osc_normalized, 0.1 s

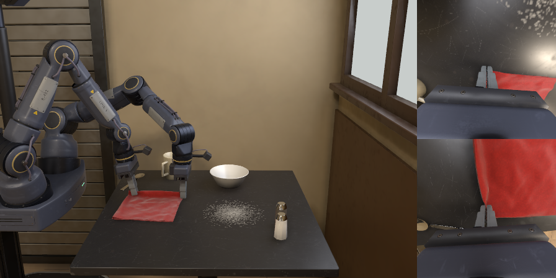R 389 -16 761, 19 -1 -98, -6 -100 0, 3. L 565 -27 754, 0 0 -100, -6 -100 0, 2. Camera 687 -1366 1365, -2 96 -29, 100 2 -1

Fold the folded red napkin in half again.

[0.002, 0.000, 0.020, 0.000, 0.000, 0.000, 1.00, -0.001, -0.001, 0.026, 0.000, 0.000, 0.000, 1.00]
